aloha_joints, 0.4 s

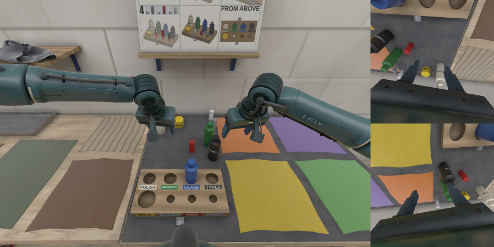R joints 71 43 -66 106 -116 90 -133, 516 -174 999, 33 6 -94, -18 98 0, 73. L joints 103 28 -109 99 79 -65 65, 533 78 997, 38 -7 -92, 18 98 0, 62. Torso joints 425. Base. Head 0 39. Camera 115 0 1364, 78 0 -63, 0 -100 0
[1.806, 0.480, -1.907, 1.727, 1.377, -1.130, 1.140, 0.56, 1.234, 0.749, -1.157, 1.853, -2.021, 1.575, -2.320, 0.66, 0.425, 0.000, 0.000, 0.000, -0.001, 0.681]

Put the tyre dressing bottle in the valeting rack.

[1.761, 0.509, -1.906, 1.493, 1.419, -1.053, 0.889, 0.56, 1.234, 0.749, -1.157, 1.853, -2.021, 1.576, -2.320, 0.66, 0.425, 0.000, 0.000, 0.000, -0.001, 0.681]
